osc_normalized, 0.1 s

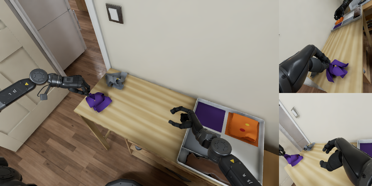R 517 -79 981, -9 90 -42, 98 16 13, 33, tips 15 23 124, 24 71 125, 6 71 125, -10 40 66, -22 40 59. L 448 370 975, 20 -24 -95, -59 74 -31, 0, tips 13 -40 125, 24 -49 125, 6 -48 125, -10 -43 56, -22 -42 51. Base. Camera 182 -123 1613, 50 31 -81, 47 -88 -5

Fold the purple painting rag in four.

[0.000, 0.000, 0.000, 0.000, 0.000, 0.000, 0.31, 0.000, 0.000, 0.000, 0.000, 0.000, 0.000, 0.000, 0.000, 0.000, 0.000, 0.000, 0.000, 0.000, 0.000, 0.000, 0.002, -0.024, 0.018, -0.002, -0.006, 0.103, 1.00, 0.000, 0.000, 0.000, 0.000, 0.000, 0.000, 0.000, 0.000, 0.000, 0.000, 0.000, 0.000, 0.000, 0.000, 0.000, 0.000, 0.000, 0.000]
